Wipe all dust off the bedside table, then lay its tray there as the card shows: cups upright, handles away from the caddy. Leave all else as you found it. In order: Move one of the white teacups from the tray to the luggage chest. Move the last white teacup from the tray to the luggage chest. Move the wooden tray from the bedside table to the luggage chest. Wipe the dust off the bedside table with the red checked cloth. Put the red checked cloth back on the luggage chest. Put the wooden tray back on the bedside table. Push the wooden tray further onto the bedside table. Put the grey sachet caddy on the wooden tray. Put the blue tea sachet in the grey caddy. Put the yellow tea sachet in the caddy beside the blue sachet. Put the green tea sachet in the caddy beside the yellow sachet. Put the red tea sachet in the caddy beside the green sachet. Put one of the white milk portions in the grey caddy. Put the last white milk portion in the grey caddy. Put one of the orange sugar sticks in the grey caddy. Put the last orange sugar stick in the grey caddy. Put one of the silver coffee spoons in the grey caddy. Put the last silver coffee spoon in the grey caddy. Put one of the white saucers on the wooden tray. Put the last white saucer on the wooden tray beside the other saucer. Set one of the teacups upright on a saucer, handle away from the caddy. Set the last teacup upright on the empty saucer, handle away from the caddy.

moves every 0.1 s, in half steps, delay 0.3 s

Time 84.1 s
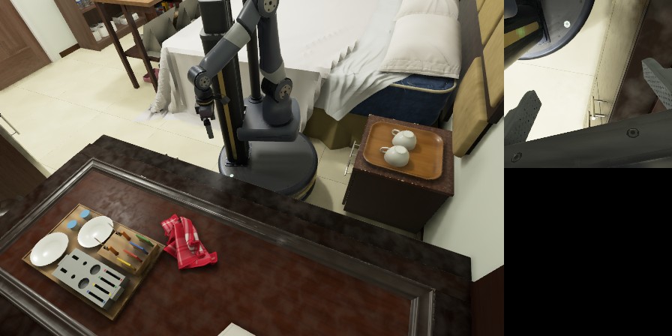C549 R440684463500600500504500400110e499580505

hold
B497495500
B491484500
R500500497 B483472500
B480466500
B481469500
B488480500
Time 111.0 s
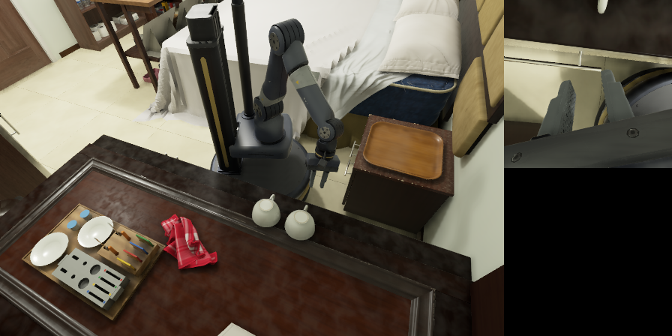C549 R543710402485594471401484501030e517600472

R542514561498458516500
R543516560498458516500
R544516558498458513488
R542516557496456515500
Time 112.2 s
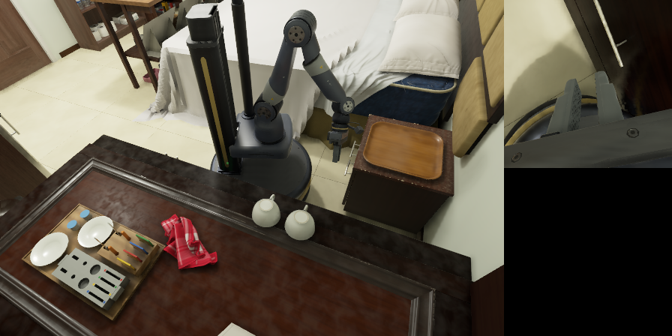C549 R571720441492585448453451427018e530600487

R546514559488458506500
R547514560486456505500
R550514560486456505500
R548514559485458504500
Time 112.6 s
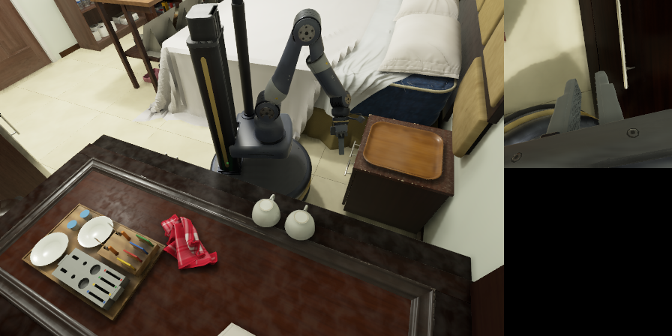C549 R581723455507579439484440421018e538602495

R547514560486456502500
R548514563484456501500
R548512563486458499500
R549512564486456499500
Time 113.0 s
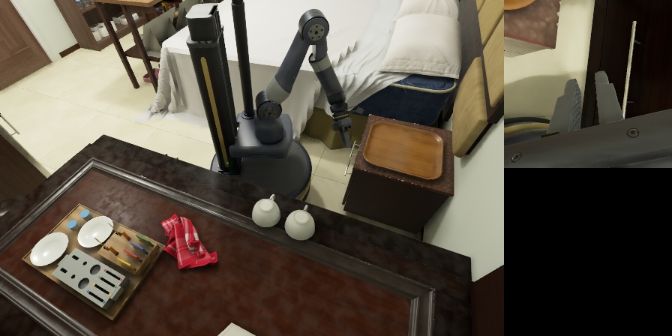C549 R591726467523573435508432427018e544605501

R550512563485456496500
R549514564485456494500
R548514566486456495500
R546510565486458495500
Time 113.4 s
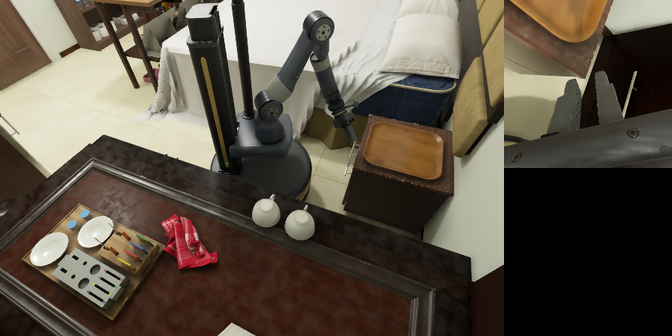C549 R601729481544565438530424442018e550609510

R548510563486458492500
R540510557489464492500
R532508547492470494500
R523504532495478496500
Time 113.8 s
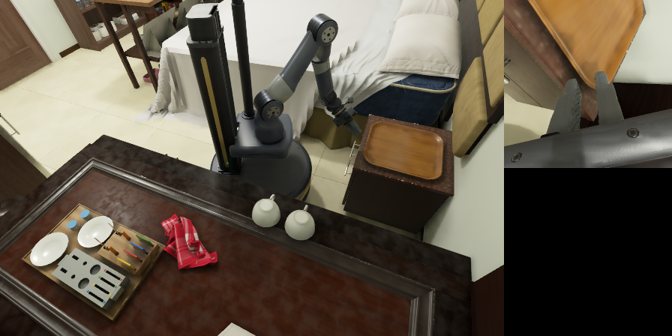C549 R611732496565556449542418462018e556615519

R514502521498484496500
R507502510
R502502501498498499500
hold
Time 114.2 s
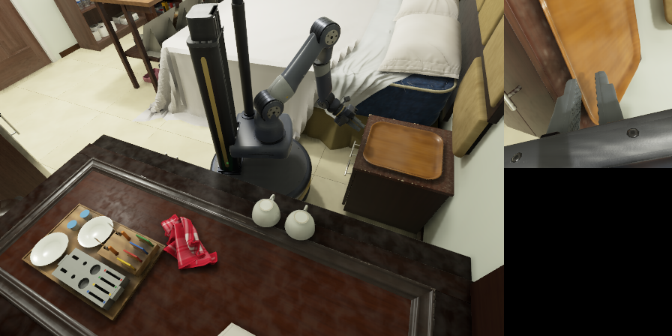C549 R618734505577551461545414477018e560621523

R498498499
hold
R500498500
R502506497
R508520493
R517538488
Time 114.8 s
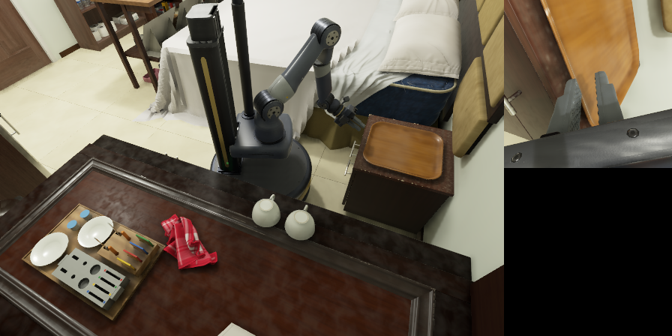C549 R618734506577550461545413478018e561621523

R526552485
R532552484
R533540482
R532524484
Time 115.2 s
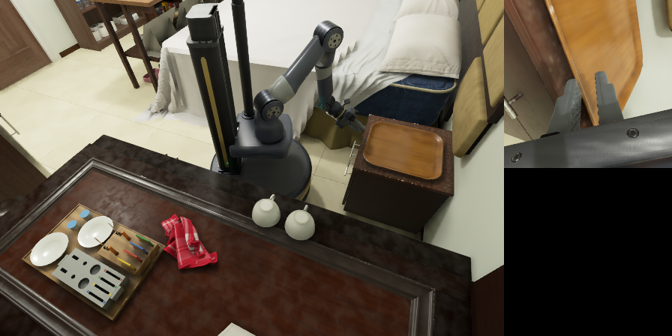C549 R620738504577550461545413478018e565625523

R528514483
R520506487
R510502493
R505498496500498500482
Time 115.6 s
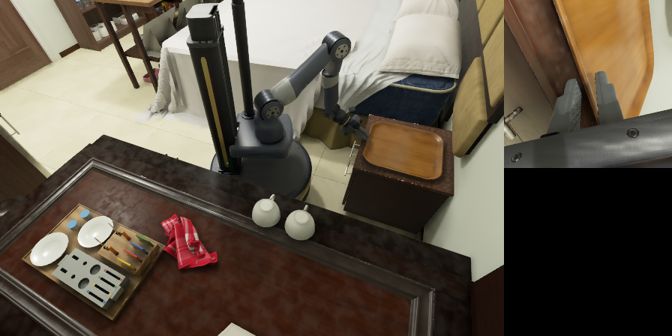C549 R628748501577550461545413478018e574635520

R504498498
hold
hold
R500496500
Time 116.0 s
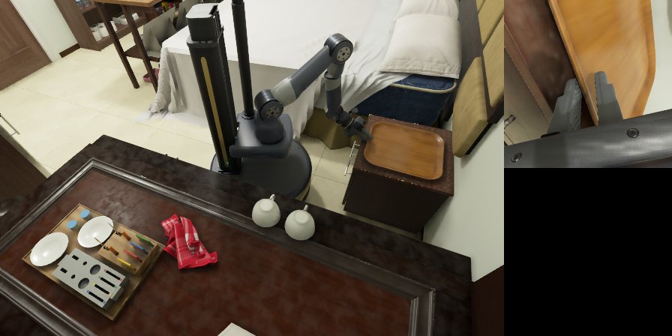C549 R631749499578550462545413478009e574635519

hold
R492496504
R478498509500500497500
R464498515
R452500521
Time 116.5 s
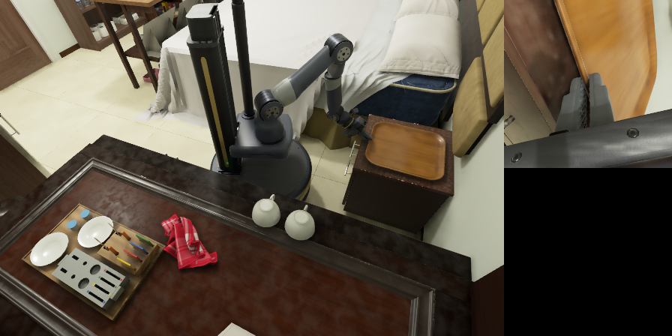C549 R631749499577551462546414478007e574635519

R448500523
R448500523
R453500522
R463500520
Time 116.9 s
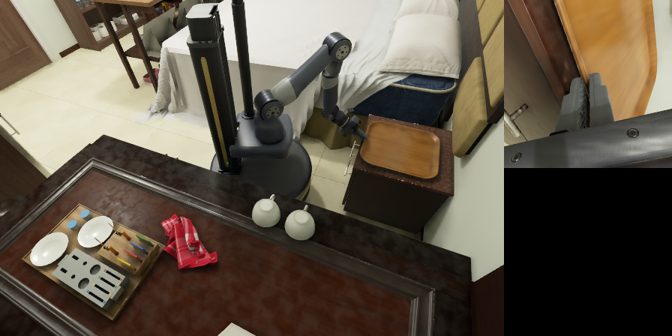C549 R624749502577551462545414478007e573635523

R476500512500500500519
R489500504
hold
R498500499
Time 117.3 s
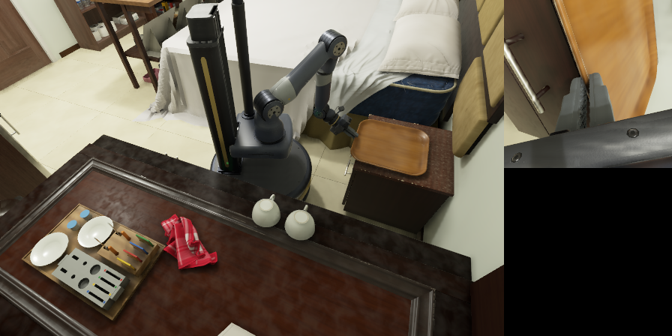C549 R614749507578550462545414478007e570635530

hold
hold
R505502496500500497500
R513504492499500494500
